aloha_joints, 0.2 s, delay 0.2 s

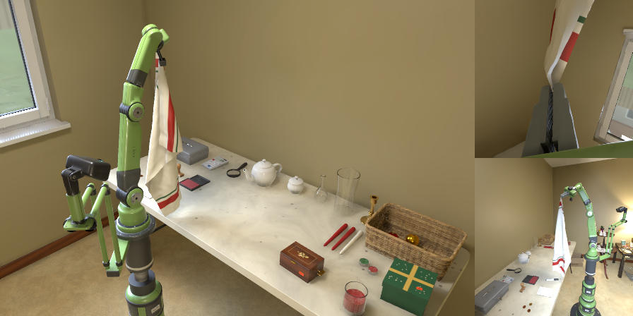R joints -45 5 26 9 113 86, 96 338 819, -11 91 -39, -81 -31 -50, 2. Camera 363 -1301 1153, 3 89 -45, 100 -4 0
[-0.791, 0.088, 0.458, 0.162, 1.964, 1.503, 0.02]

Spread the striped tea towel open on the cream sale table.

[-0.902, 0.104, 0.437, -0.274, 2.099, 1.332, 0.04]
